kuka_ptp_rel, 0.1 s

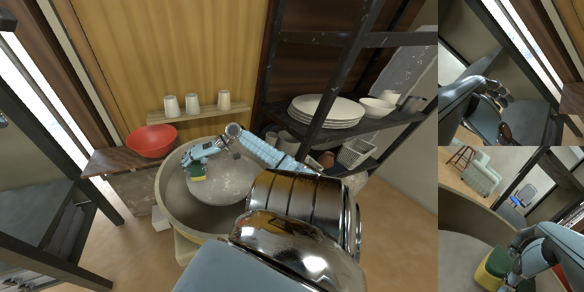R joints -18 50 31 102 94 -68 -57, 363 -425 93, 6 0 -100, 80 60 5, 50, tips 16 51 128, 25 118 127, 6 117 127, -11 113 123, -28 115 106. L joints 126 31 -88 76 -99 75 -105, 600 -101 453, 0 0 -100, -100 0 0, 108, tips 16 -23 126, 25 -155 127, 6 -155 127, -11 -156 122, -28 -156 103. Torso joints 456. Camera 70 -77 580, 36 -70 -62, -89 -46 0

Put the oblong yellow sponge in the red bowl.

R: PTP_REL {A1 -0.37, A2 0.01, A3 0.58, A4 -0.50, A5 0.54, A6 -0.39, A7 -0.79}
R: GRIP(46.7)
